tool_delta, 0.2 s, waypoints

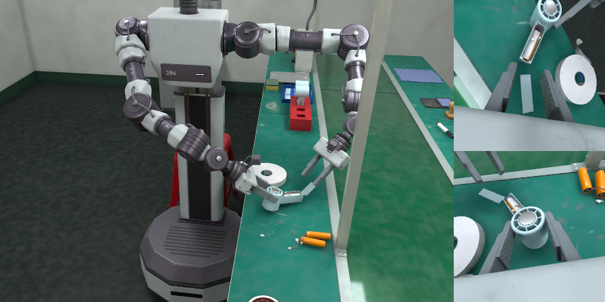R 154 761 1102, 83 56 1, 5 -6 -100, 51. L 270 751 1172, -63 71 -31, -60 -19 78, 42. Camera 1562, 0 48 88, 100 -1 0

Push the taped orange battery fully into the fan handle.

R500500500500500500481 L521482520482497504500
